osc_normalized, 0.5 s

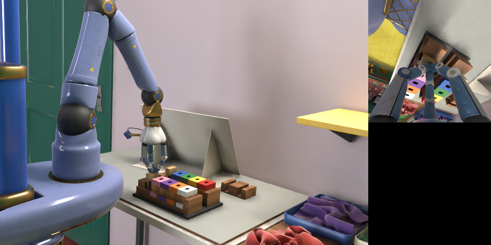R 344 -37 117, 0 -7 -100, 100 0 0, 0, tips 0 -8 147, 7 4 147, -7 4 147. Base. Camera -642 -1041 574, 73 65 -20, 67 -74 6

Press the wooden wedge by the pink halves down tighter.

[0.007, 0.009, 0.137, 0.000, 0.000, 0.000, 1.00, 0.000, 0.000, 0.000, 0.000, 0.000, 0.000, 0.000, 0.000, 0.000, 0.000, 0.000, 0.000]
